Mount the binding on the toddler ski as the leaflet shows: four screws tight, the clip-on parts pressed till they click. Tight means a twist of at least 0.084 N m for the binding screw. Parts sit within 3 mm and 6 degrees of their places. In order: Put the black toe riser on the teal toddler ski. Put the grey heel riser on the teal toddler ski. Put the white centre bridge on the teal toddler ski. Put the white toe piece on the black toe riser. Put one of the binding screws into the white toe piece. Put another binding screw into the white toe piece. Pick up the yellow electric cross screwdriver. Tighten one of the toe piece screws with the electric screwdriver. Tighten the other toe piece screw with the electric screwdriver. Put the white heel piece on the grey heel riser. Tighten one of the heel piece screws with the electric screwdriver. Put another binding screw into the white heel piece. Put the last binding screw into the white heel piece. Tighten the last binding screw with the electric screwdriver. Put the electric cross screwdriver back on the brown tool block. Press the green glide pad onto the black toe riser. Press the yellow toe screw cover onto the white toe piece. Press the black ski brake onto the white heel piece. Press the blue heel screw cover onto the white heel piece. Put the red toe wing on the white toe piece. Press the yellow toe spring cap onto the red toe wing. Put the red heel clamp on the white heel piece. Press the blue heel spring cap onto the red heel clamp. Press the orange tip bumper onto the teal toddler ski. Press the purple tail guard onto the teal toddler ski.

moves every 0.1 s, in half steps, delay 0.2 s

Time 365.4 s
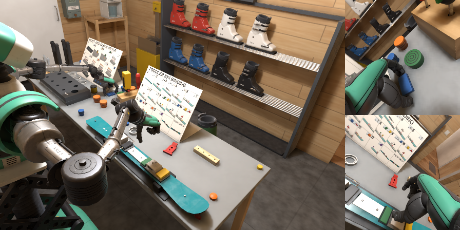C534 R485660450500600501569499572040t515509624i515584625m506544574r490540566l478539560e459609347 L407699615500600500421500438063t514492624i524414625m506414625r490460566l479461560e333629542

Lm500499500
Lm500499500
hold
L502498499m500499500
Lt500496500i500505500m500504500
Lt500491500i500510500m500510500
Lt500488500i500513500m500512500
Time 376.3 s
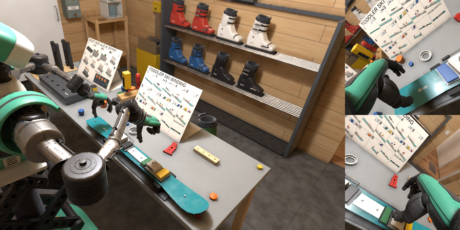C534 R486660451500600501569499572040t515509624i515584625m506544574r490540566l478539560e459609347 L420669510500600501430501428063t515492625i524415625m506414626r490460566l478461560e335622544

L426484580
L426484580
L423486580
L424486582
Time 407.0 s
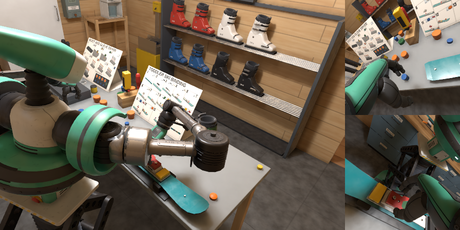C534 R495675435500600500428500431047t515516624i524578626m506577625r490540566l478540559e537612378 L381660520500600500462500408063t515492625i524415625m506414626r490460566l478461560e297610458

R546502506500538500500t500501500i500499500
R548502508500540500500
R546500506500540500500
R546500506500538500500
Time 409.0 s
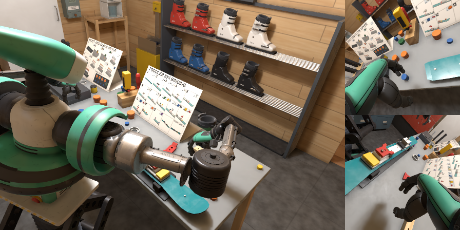C534 R542676441500600500419500558044t515517624i524576626m506576625r490540566l478540559e532610356 L381660520500600500462500408063t515492625i524415625m506414626r490460566l478461560e297610458

R545502507502538499500t500501500
R545502507502538499500
R546502506500538500500
R546500506500540500500
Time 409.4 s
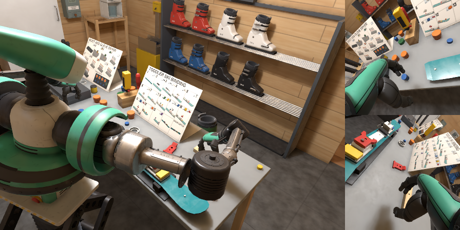C534 R552677443500600500439500579043t515518624i524575626m506575625r490540566l478540559e532610354 L381660520500600500462500408063t515492625i524415625m506414626r490460566l478461560e297610458

R546500506502540499500i500499500
R545500504502538499500m500499500
R545502504500538500500
R545502507500538500500
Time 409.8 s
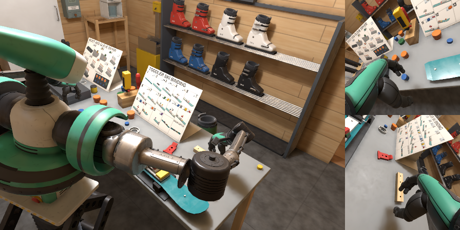C534 R562677444500600500464500593042t515518624i524575626m506575625r490540566l478540559e532610353 L381660520500600500462500408063t515492625i524415625m506414626r490460566l478461560e297610458

R545502507500538500500t500501500
R545500507502538499500
R546500506502540499500
R545502504500540500500
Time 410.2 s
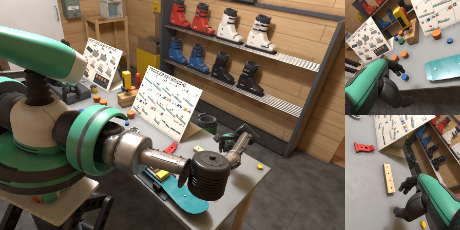C534 R571678445499600500491500600041t515518624i524574626m506575625r490540566l478540559e532610354 L381660520500600500462500408063t515492625i524415625m506414626r490460566l478461560e297610458

R544502505500538500500i500499500
R545502507500538500500
R545500507500538500500
R546500506500538500500
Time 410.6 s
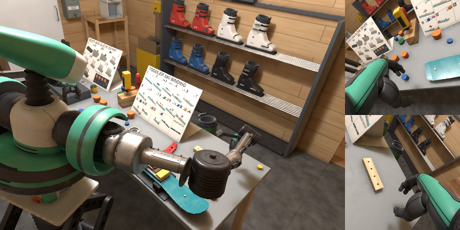C534 R581679447499600500519500598040t515519624i524574626m506575625r490540566l478540559e532610356 L381660520500600500462500408063t515492625i524415625m506414626r490460566l478461560e297610458

R545502507500538500500t500501500
R546502506502540499500m500499500
R545502507502540499500
R546502506499538498500
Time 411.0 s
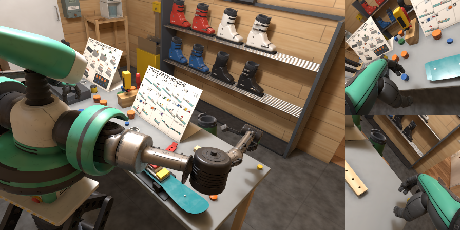C534 R591679448499600500546501589040t515519624i524573626m506575625r490540566l478540559e534611359 L381660520500600500462500408063t515492625i524415625m506414626r490460566l478461560e297610458

R545502507499538498500e509502532
R545502507500540500500e508500535
R545500507500540500500e509498540
R546504506500538500500
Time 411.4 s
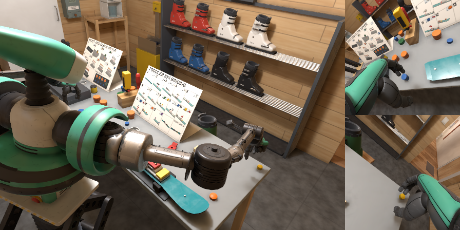C534 R600680449500600500569500572039t515520624i524573626m506574625r490540566l478540559e535612365 L381660520500600500462500408063t515492625i524415625m506414626r490460566l478461560e297609458

R546502506500538500500i500499500
R545508507498538501500t500501500m500499500
R542514506500538500500
R537542505500532500500
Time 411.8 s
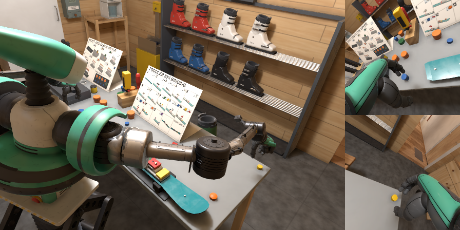C534 R610680451499600500587500550039t515520624i524573626m506574625r490540566l478540559e536613374 L381660520499600500462500408063t515492625i524415625m506414626r490460566l478461560e297610458

R528570503499526498500
R517570504499514498500
R506552501
R502528499
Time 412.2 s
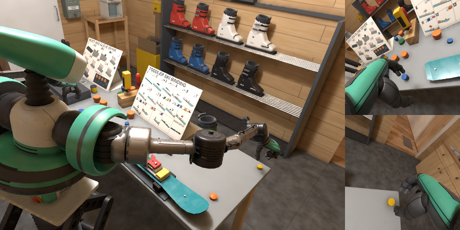C534 R618688452499600500596501528037t516521624i524572626m506573625r490540566l478540559e536617387 L381660520500600500462500408063t515492625i524415625m506414626r490460566l478461560e297610458

hold
hold
hold
hold
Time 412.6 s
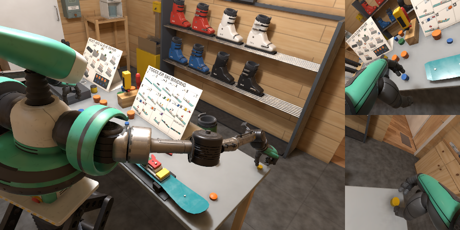C534 R619695452500600500596500527037t516521624i524572626m506573625r490540566l478540559e535620390 L381660520500600500462500408063t515492625i524415625m506414626r490460566l478461560e297610458

R496498500500502500500
R492500498
R493504500
R497510499
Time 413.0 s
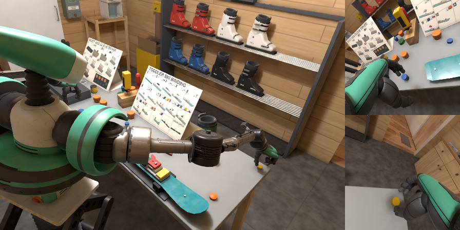C534 R618695452500600500597500526037t516521624i524572626m506573625r490540566l478540559e535620390 L381660520499600500462500408063t515492625i524415625m506414626r490460566l478461560e297610458

R498512501
R500512500
R500510500
R500510500
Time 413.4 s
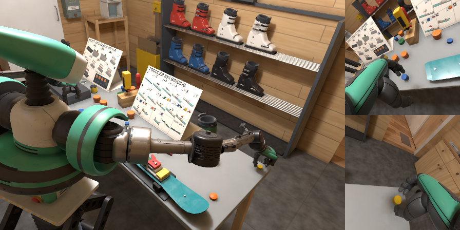C534 R618697452500600500597500526037t516521624i524572626m506573625r490540566l478540559e535620390 L381660520500600500462500408063t515492625i524415625m506414626r490460566l478461560e297610458

R500510500
R500510500
R500508500
R500506500
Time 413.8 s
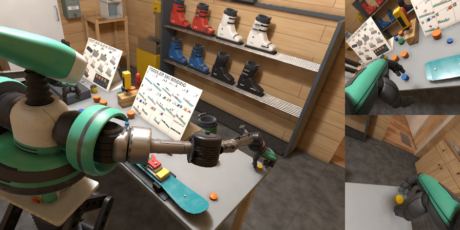C534 R618699452500600500597500526037t516521624i524572626m506573625r490540566l478540559e535621391 L381660520500600500462500408063t515492625i524415625m506414626r490460566l478461560e297610458

R500506500
R500506500
R500506500
R500500500
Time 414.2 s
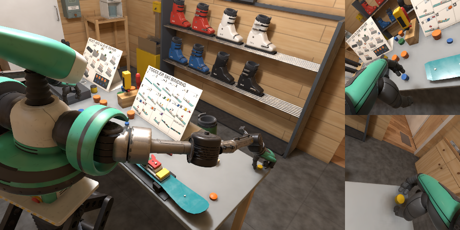C534 R618701452500600500597500526037t515521624i524572626m506573625r490540566l478540559e535622392 L381660520500600500462500408063t515492625i524415625m506414626r490460566l478461560e297610458

hold
Rt499500500
hold
hold
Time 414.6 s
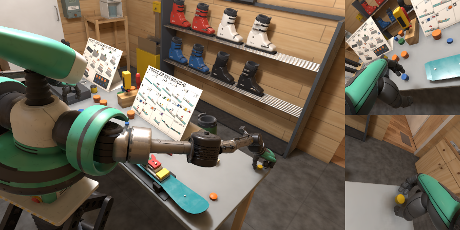C534 R618701452500600500597500526037t515521624i524572626m506573625r490540566l478540559e535622392 L381660520500600500462500408063t515492625i524415625m506414626r490460566l478461560e297610458

hold
R499496498
R499494498t500503500i500496500m500498500
Rt500508500i500491500m500492500
Rt500512500i500487500m500488500
Rt500511500i500494500m500488500
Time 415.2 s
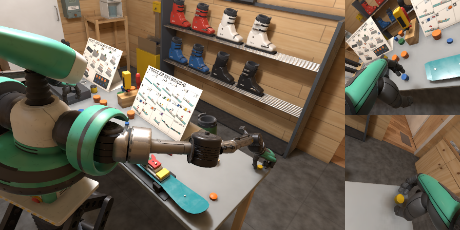C534 R618700452500600500597500526033t515522624i524570626m506571625r490540566l478540559e535622391 L381660520500600500462500408063t515492625i524415625m506414626r490460566l478461560e297610458

Rt500501500i500496500m500495500
Rt501504499i499495499m500499499
Rt502511496i499492497m500496497r500500498l501500498
Rt502516495i498491497m500495497r500500497
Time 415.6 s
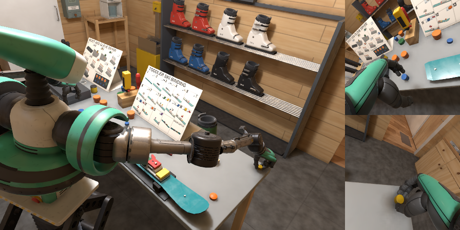C534 R618700452500600500597500526020t514528625i524563626m506562626r490540566l478540559e535622391 L381660520500600500462500408063t515492625i524415625m506414626r490460566l478461560e297610458

Rt502516495l501500497
Rt502516495i498491497m500494498r500500497
Ri498490497r500500497l500500498
Rr500500497l500500498
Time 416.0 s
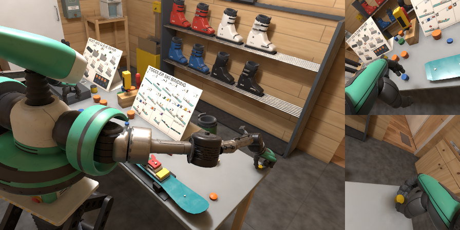C534 R618700452500600500597500526017t515530624i524562626m506562625r490540563l479540557e535622391 L381660520500600500462500408063t515492625i524415625m506414626r490460566l478461560e297610458

Rt502516495m499493497r500500497l500500498
R500496500t502517495i498489496l500501498
R500482500r500501497l500501498
R497470499500498500500i499488496l500501498
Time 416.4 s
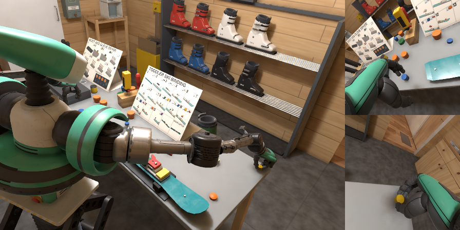C534 R618700452500600500597500526017t515530624i524562626m506562625r490540559l479540554e535622391 L381660520500600500462500408063t515492625i524415625m506414626r490460566l478461560e297610458

R480466494500488500500t502518495l500501498
R457472492500476500500m500493497r499501499
R440478488500468500500t502520494i497488496m500492497l500501499
R431484489500464500500r500501499
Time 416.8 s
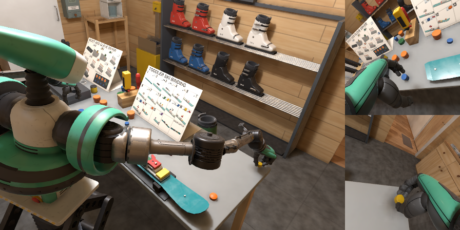C534 R615695451500600500595500531017t514530624i525561626m506562625r490541557l478541551e536619387 L381660521500600500462500408063t515492625i524415625m506414626r490460566l478461560e297610458

R429486488500462500500r500502499
R430486490498460501500
R431486489499460503500
R430486487501460502500
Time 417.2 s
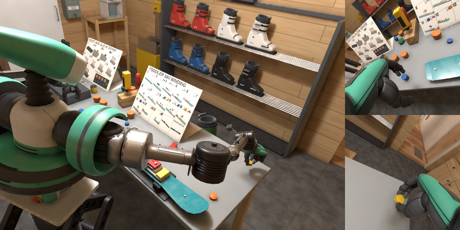C534 R601691449501600500584499554017t514530624i524562626m506562625r490543556l478542551e536615371 L381660520500600500462500408063t515492625i524415625m506414626r490460566l478461560e297610458

R430486487501462502500
R429486488500462500500
R429488488498460501500
R429488488498460501500
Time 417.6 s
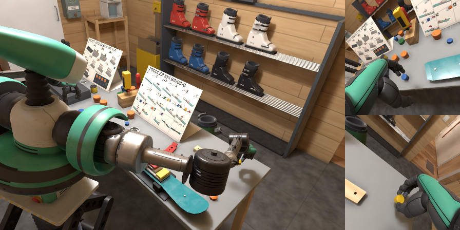C534 R587688447500600500566500575017t514530624i524562626m506562625r490543556l478542551e533612359 L381660520500600500462500408063t515492625i524415625m506414626r490460566l478461560e297610458

R431486489499462503500
R431486489501462502500
R431486489500460500500
R430488487498460501500e486500471
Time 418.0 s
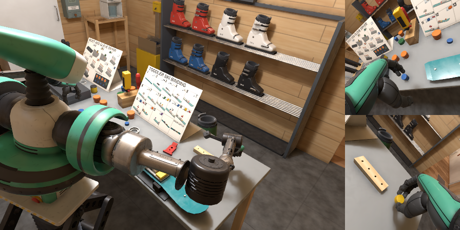C534 R572685444500600499543501590017t514530624i524562626m506562625r490543556l478542551e530610351 L381660520500600500462500408063t515492625i524415625m506414626r490460566l478461560e297610458

R429488488498462501500e486504474
R430486490501462502500
R430488487499460503500
R431488489498460501500
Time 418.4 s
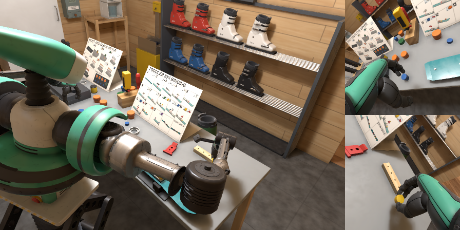C534 R558683442501600499516501599017t514530624i524562626m506562625r490543556l478542551e527609344 L381660520500600500462500408063t515492625i524415625m506414626r490460566l478461560e297610458

R430486490498462501500
R430486490498462501500
R431486489500462500500t504520493
R431486489500462500500
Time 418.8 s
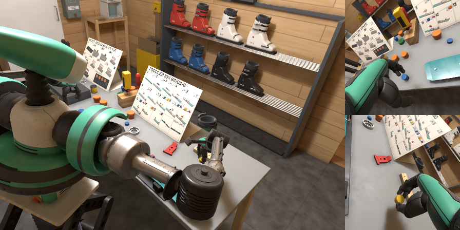C534 R543680440500600499488501599017t514530624i524562626m506562625r490543556l478542551e525608340 L381660520500600500462500408063t515492625i524415625m506414626r490460566l478461560e297610458

R431488489498462501500
R431488489498462501500
R431488489499462503500
R431486489499462503500
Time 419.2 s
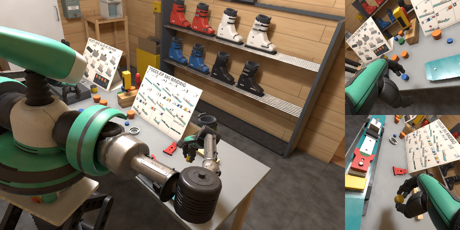C534 R529677438501600499461502592017t515530624i524562626m506562625r490543556l478542551e523608338 L381660520500600500462500408063t515492625i524415625m506414626r490460566l478461560e297610458

R431486489498462501500
R429486488500460500500e503508505
R430488487500460500500
R431486489498462501500
